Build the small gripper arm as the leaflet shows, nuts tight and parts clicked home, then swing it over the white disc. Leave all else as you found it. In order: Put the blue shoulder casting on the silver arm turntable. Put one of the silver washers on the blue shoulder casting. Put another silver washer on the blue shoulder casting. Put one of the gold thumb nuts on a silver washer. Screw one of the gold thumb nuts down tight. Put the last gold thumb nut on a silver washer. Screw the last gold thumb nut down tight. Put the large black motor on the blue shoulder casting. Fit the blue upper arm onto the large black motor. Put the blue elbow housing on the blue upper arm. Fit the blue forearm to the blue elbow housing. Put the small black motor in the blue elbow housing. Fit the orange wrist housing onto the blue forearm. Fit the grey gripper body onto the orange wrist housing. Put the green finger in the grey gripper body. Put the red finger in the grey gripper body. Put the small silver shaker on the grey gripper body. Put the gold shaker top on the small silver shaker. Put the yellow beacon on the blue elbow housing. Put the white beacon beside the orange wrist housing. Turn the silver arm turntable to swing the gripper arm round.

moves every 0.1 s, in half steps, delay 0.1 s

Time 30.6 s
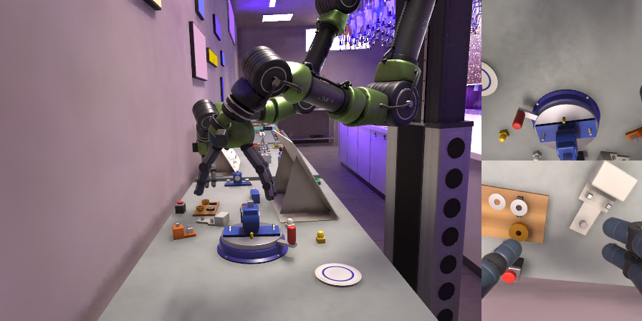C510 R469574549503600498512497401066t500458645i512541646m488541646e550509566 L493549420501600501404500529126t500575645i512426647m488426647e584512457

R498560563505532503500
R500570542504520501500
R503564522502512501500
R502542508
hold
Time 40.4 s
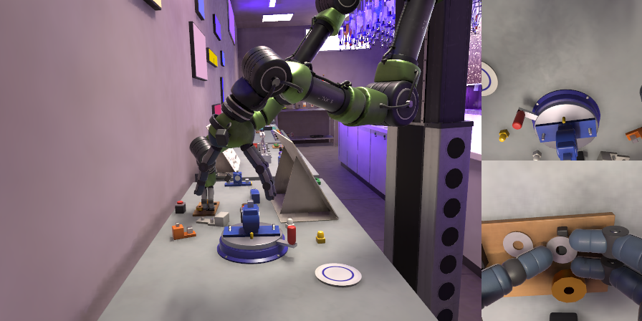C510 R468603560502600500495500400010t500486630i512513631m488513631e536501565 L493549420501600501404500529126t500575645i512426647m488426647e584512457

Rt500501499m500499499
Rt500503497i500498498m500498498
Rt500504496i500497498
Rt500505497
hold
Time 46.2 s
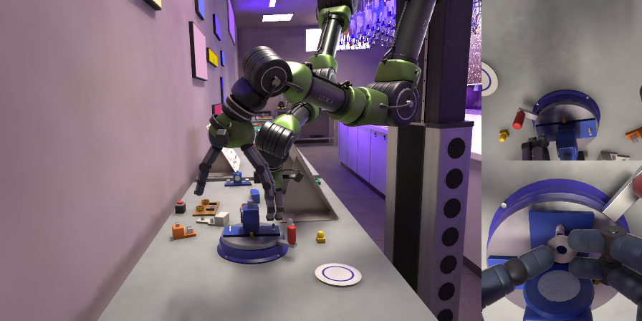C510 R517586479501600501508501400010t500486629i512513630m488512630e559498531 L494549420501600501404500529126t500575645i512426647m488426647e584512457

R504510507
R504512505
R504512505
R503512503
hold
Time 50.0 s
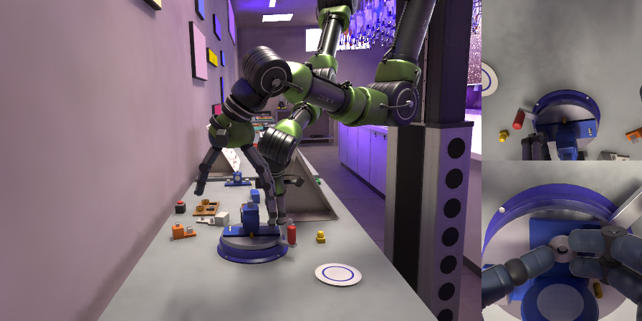C510 R518590480501600501511500401010t500486629i512513631m488513631e560498531 L493549420501600501404500529126t500575645i512426647m488426647e584512457

R501500504
R501502504
R501504504
R501504502
R501504502
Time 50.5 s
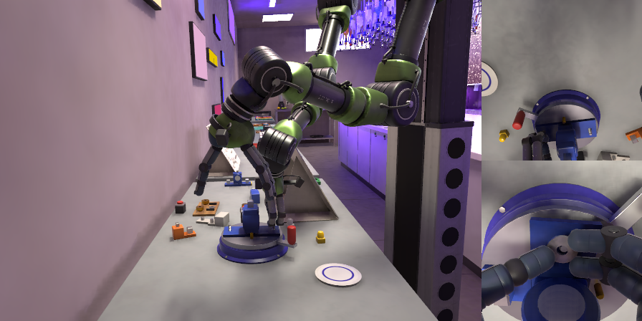C510 R518590480501600501511500401010t500486629i512513630m488512631e559498530 L494549420501600501404500529126t500575645i512426647m488426647e584512457

R501498504
hold
hold
hold
hold
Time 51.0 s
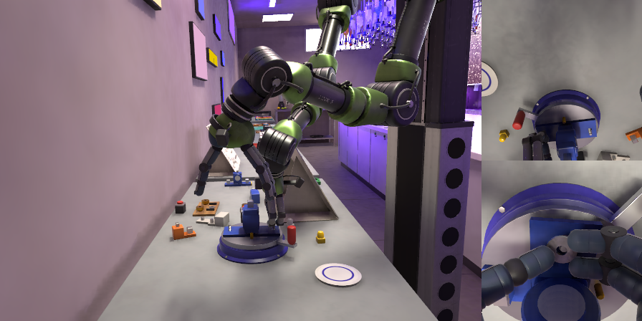C510 R518590480501600501511500401010t500486629i512513630m488512630e559498531 L493549420501600501404500529126t500575645i512426647m488426647e584512457

hold
R502498501
R504498499
hold
hold
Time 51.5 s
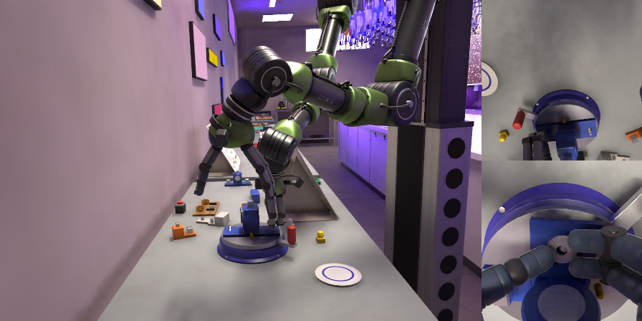C510 R518590480501600501511500401010t500486629i512513630m488512630e559498530 L494549420501600501404500529126t500575645i512426647m488426647e584512457

hold
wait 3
R501500502
R502502501
R502506501
R502506501
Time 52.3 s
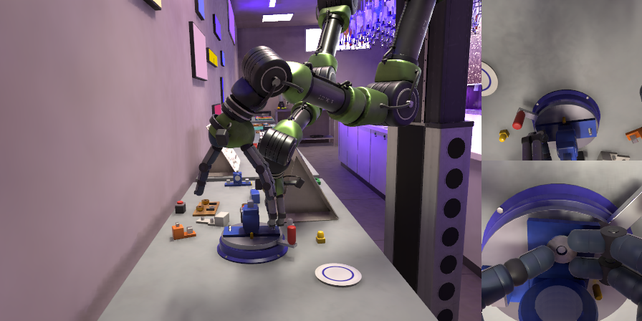C510 R518590480501600501511500401010t500486629i512513630m488512630e559497530 L494549420501600501404500529126t500575645i512426647m488426647e584512457

R502506501
R501506504
R501508504
R501508504
R501508504
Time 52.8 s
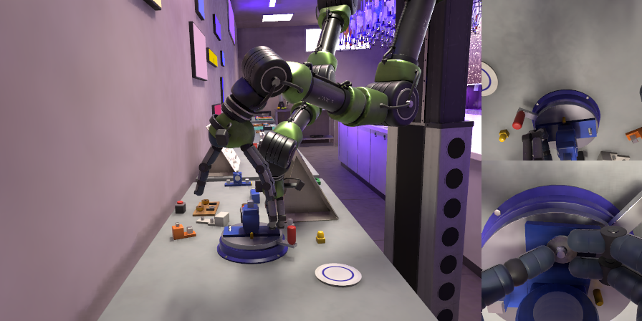C510 R518592480501600501511500401010t500486629i512513630m488512630e558496528 L493549420501600501404500529126t500575645i512426647m488426647e584512457

R501506502
R501506504
R501504504
hold
R501498504
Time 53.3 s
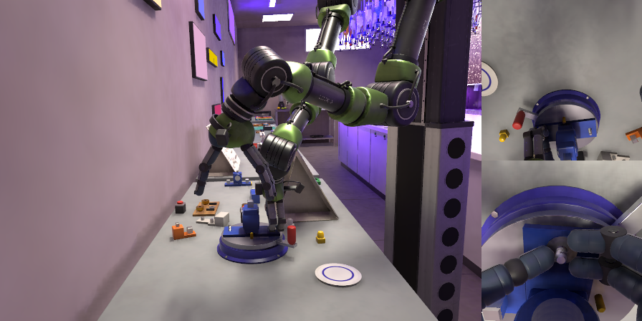C510 R518594480501600501511500401010t500486629i512513630m488512630e557494526 L494549420501600501404500529126t500575645i512426647m488426647e584512457

hold
hold
hold
hold
hold
Rt500502499i500498499m500498499
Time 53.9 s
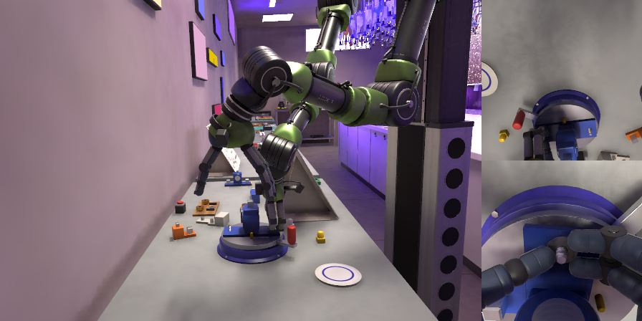C510 R518594480501600501511500401010t500486629i512513631m488512631e557494527 L494549420501600501404500529126t500575645i512426647m488426647e584512457

R503496503t500501500i500499500m500499500
Rt500499500i500501500m500501500
Rt500497500i500503500m500503500
Rt500495500i500505500m500505500
Rt500493500i500507500m500508500
hold
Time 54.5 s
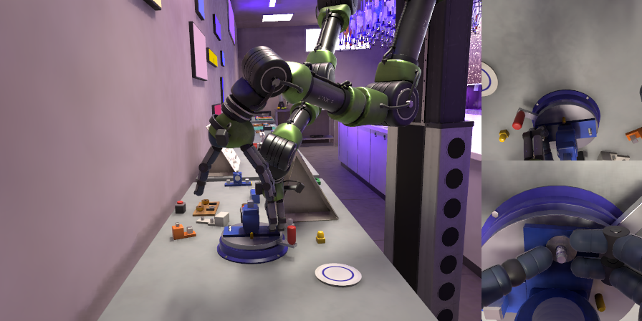C510 R518594480501600501511500401015t500484629i512515631m488515631e558495527 L493549420501600501404500529126t500575645i512426647m488426647e584512457

Ri500504500
hold
hold
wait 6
R501486504
R503472503
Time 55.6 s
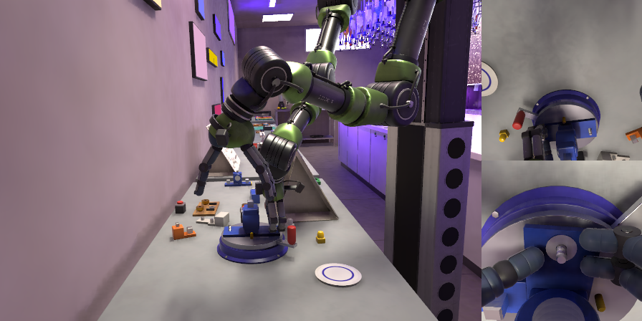C510 R518593480501600501511500401026t500478629i512521631m488521631e558495527 L493549420501600501404500529126t500575645i512426647m488426647e584512457

R503458503
R506450505
R511454524500494500500
R516464547498490501500
R514474561494480502500
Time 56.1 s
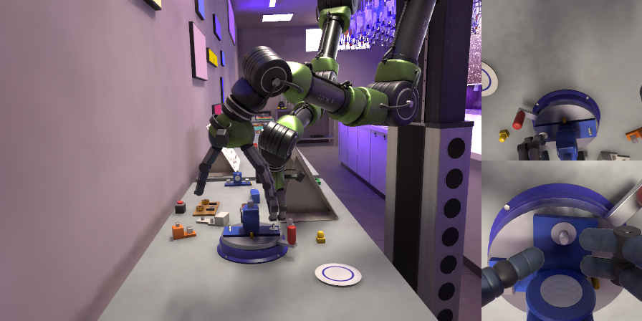C510 R519585482501600500514500401026t500478629i512521631m488521631e563503537 L493549420501600501404500529126t500575645i512426647m488426647e584512457

R507478565489470505500
R496476562486464508500
R484472559486460510500
R467460564487460512500
R454452575491462511500
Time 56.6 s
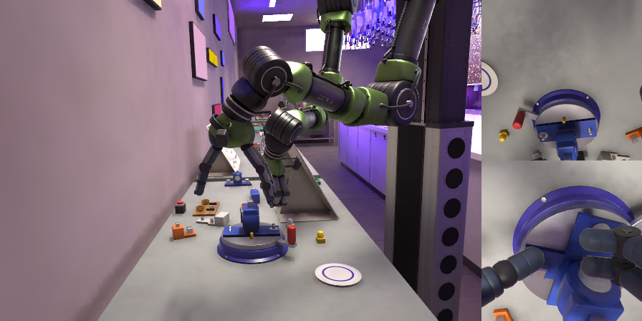C510 R518579494497600491537493407026t500478629i512521631m488521631e573514556 L494549420501600501404500529126t500575645i512426647m488426647e584512457

R442444584497472509500
R433442589500482508500
R423450592505496503500
R417460592506506498500
R410472590508516493500
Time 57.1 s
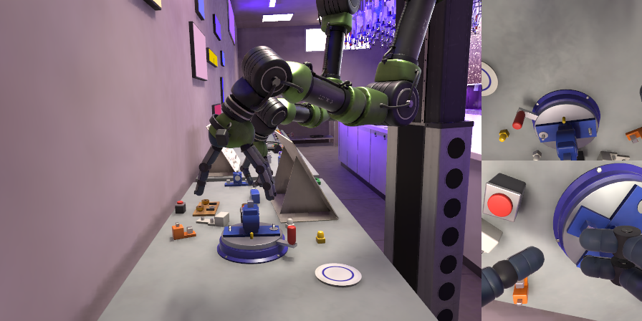C510 R505570510495599490549494413026t500478629i512521631m488521631e575516565 L494549420501600501404500529126t500575645i512426647m488426647e584512457

R408480588510524491500
R407488587509530489500
R410496590507536488500
R413506593507538488500
R417516598505540490500
